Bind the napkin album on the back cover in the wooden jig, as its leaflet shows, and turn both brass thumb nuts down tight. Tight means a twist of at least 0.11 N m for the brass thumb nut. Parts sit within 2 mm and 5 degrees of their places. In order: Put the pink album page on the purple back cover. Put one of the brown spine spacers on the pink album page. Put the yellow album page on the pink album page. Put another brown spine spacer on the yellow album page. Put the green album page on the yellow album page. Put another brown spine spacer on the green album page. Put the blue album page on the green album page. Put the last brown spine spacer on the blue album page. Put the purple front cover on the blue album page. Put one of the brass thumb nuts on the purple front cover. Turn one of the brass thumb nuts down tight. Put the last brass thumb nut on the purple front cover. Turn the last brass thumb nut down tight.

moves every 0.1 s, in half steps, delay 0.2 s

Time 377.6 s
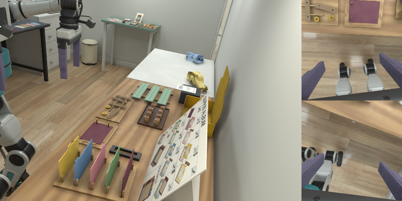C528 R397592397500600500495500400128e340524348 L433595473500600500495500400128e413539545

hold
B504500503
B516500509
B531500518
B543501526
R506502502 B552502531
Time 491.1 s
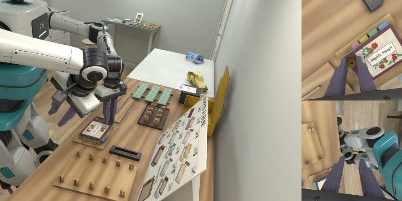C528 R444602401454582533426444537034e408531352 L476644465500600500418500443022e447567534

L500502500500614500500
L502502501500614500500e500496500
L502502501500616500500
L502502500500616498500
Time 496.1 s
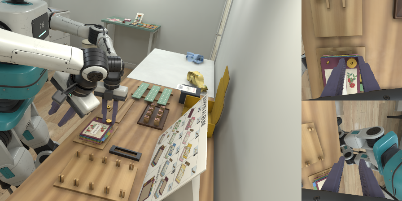C528 R444602401453582533426443537034e408531352 L476644465500600500600500494030e447570534

hold
hold
L500500500500518500500e501494498
L500500500500552500492
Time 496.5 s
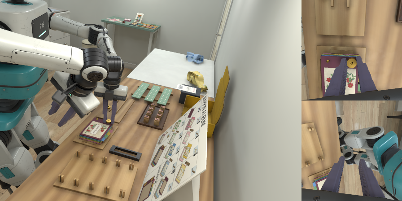C528 R444602401454582533426444537034e408531352 L476644465500600500600500494022e447570534

L500500500500582500500
L500500500500600500500e500496500
L498500500500608500500
L498500500500612500500e500494502
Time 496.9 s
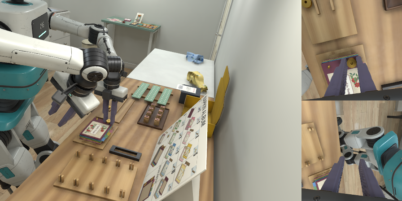C528 R444602401454582533426443537034e408531352 L476644465500600500587500450022e447569534

L498500500500612500500
L500500498500612500500
L500500498500612500500e500496500
L500500500500612500500
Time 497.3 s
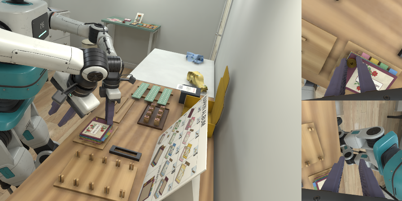C528 R444602401453582533427443537034e408531352 L476644465500600500519500402022e447568534

L500500500500612500500
L500500500500612500500e501494498
L500500500500612500500
L500500500500612500500
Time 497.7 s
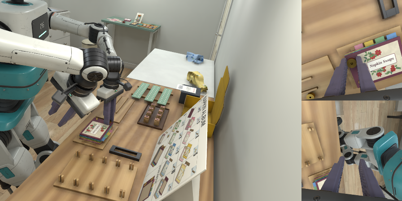C528 R444602401454582533426444537034e407531352 L475644465500600500438500421022e447567534

L500500500500612500500e500496500
L500500500500614500500
L500500500500614500500
L500500500500612500500e500498500
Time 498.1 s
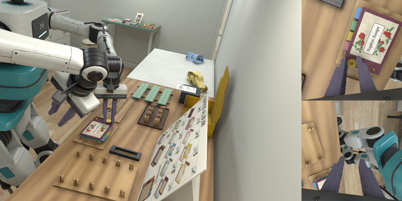C528 R444602401454582533426444538034e408531352 L475644465500600500400500496022e447567534

L500500500500612500500
L500500500500614500500
L500500502500614500500e500494502
L500500502500614500500
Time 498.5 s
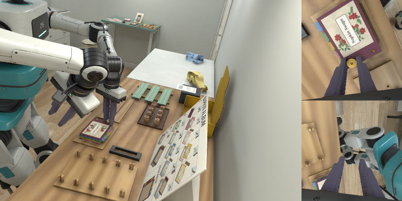C528 R444602401454582533426444537034e408531352 L475644465500600500432500573022e447567534

L500500500500604500500
L500498500500588500500
L498500500500568500500
L498500500500548500500
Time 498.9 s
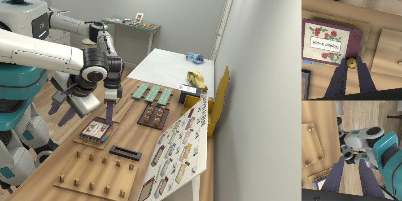C528 R444602401453582533427443537034e408531352 L476644465500600500506500600022e447566533

L500500500500530500500e500494500
hold
hold
hold
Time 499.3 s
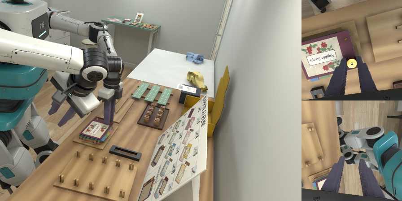C528 R444602401454582533426444537034e408531352 L475644465500600500537500593022e447566533

L500500500500506498500
L500500500500512498500
L500500500500520500500
L502500500500528502500
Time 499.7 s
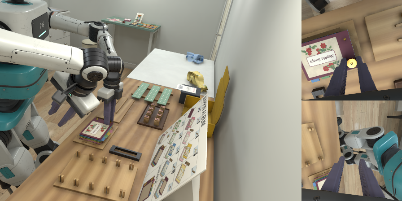C528 R444602401453582533426444537034e408531352 L475644465501600500540500592022e447566534

L500500500500536500500
L500500500500542500500
L500500500500540500500
L500500500500532500500
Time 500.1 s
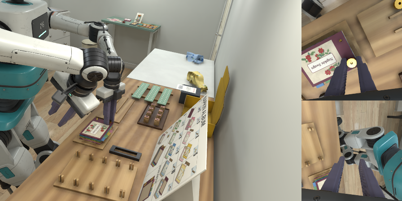C528 R444602401453582533426443537034e408531352 L476644465500600500560500580021e447566534

L500500500500524500500
L500502500500516500500
hold
hold
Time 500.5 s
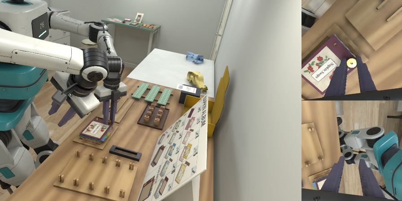C528 R444602401454582533426444537034e408531352 L476644465500600500576500565021e447566533

L500502500500502500515
L500502500500502500510
hold
hold
L500500500
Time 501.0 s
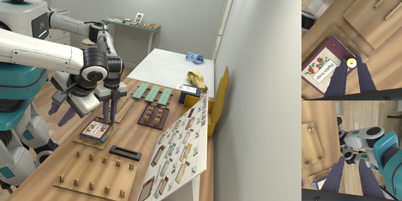C528 R444602401454582533426444537034e408531352 L476644465500600500577500564022e447566533

hold
L500496500
L500484502e502482501
L499470502500498500505e503476503
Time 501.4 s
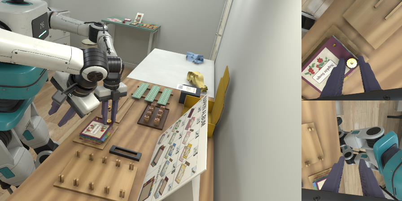C528 R444602401454582533426444537034e408531352 L476644465500600500577500563031e447566533

L498466507500484500500
L497472511500470500500
L498486517500456500496
L498496523500442500500
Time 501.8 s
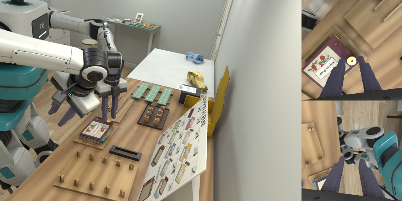C528 R444602401454582533426444537034e407531352 L475638466500600500572500570036e448562536

L495500528500426502500
L494502532500416502507e498496535
L495504536500408500500e499496537
L493504537500404500500e497496540
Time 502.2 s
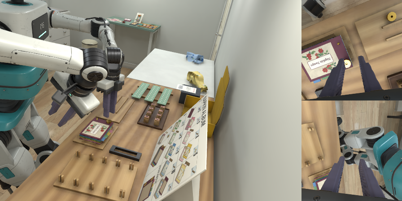C528 R444602401454582533427443537034e408531352 L474637471500600500530500595033e448562542

L493504537500402500500e497498538
L495502538500402500500e497496536
L493502539500402502500
L493502539500400502500
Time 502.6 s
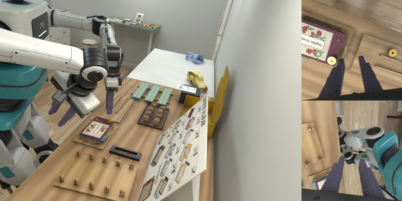C528 R444602401453582533427443537034e407531352 L473638480501600500458501591033e447561551

L494502541500400502500
L494502541500402502500e492498535
L493504539500402500500e491492537
L491506539500400500500
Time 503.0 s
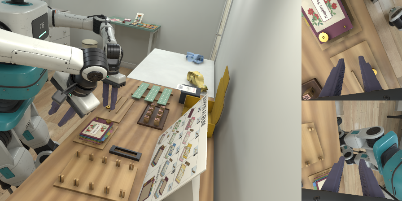C528 R444602401454582533426444537034e408531352 L472638488500600500407500536033e446561560

L491504539500400502500
L495500536500402502500
L494502534500406502500
L494502532500412500500e488500528
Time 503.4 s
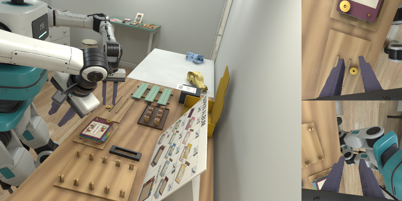C528 R444602401454582533426444537034e407532352 L470639497500600500408500462033e443562568

L495502530500424500500e488496528
L496506526500436502500e491498521
L496512516500448502500
L498516509500460500500
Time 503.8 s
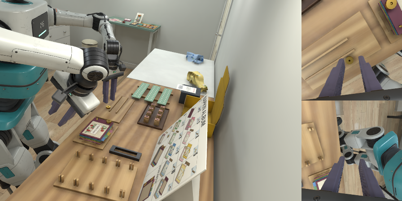C528 R444603401453582533426443537034e408531352 L469640504500600500448500414033e441562574

L500518506500472500500
L500512502500484500500
L500508500500494500500
hold
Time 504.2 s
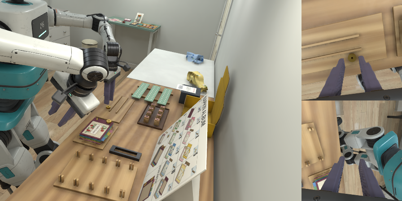C528 R444602401454582533426444537034e408531352 L469643506500600500474500403033e440564575

L500500500500500500500
hold
L500502500
L500512500
L500526500
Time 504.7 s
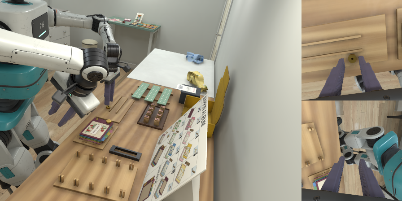C528 R444602401454582533426444537034e408531352 L469644506500600500475500403033e440564575

L500532500
L500530500500500500480
L498518500
L500504500
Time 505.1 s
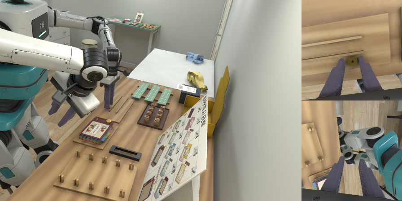C528 R444602401454582533426444537034e408531352 L468650506500600500475500403033e440567574

hold
hold
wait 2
L500486500
L500470498500498500500
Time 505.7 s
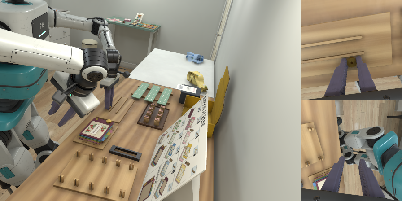C528 R444602401454582533426444537034e408531352 L468651506500600500476500403022e440568574

L500450492500492500500
L498438484500482500500e506466492
L495452472500466500500e511472479
L492474461500450502500e514486472
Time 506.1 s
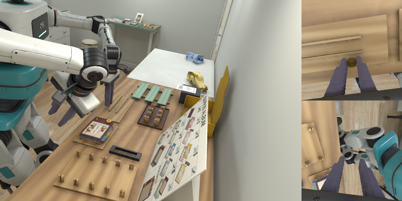C528 R444602401453582533427443537034e408531352 L468643505500600500480500402022e441563574

L492490451500438502500
L490498445500430500500
L489500439500420498500
L487500437500414498500
